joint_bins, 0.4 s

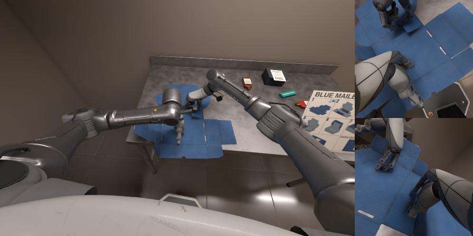R joints 57 18 -53 58 99 -69 -63, 649 19 30, -16 12 -98, -13 98 14, 17, tips 16 26 123, 17 72 124, 7 47 79, -11 43 72. L joints 41 35 -62 119 54 -94 89, 450 51 55, -60 -17 -78, -79 -6 61, 104, tips 9 10 133, 24 -108 136, 6 -112 135, -11 -115 131. Torso joints 789. Base. Camera 124 13 678, 57 10 -81, 17 -99 0

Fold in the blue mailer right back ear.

131 142 129 136 136 121 128 0 130 147 123 131 113 121 128 128 125 128 128 126 128 128 128 128 128 128 128 255 128 128 128 128 128 128 128 128 128 127 129 129 128 128 128 128
